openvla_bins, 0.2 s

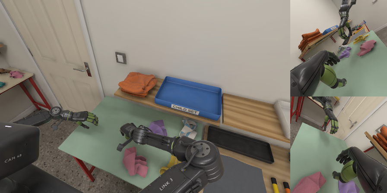R -110 238 826, -9 63 77, -60 -65 46, 36, tips 15 21 124, 21 72 126, 4 72 125, -12 73 122, -28 75 109. L -353 193 931, 50 63 60, -87 39 31, 60, tips 15 -9 124, 21 -84 125, 4 -84 125, -12 -85 121, -27 -87 109. Base. Camera 923, 0 -75 -67

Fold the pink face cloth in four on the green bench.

134 142 143 121 118 115 96 128 128 128 128 128 128 128 128 128 128 128 128 128 128 128 128 128 128 128 128 128 159 128 128 128 128 128 128 128 128 128 128 128 128 128 128 128 128 128 128
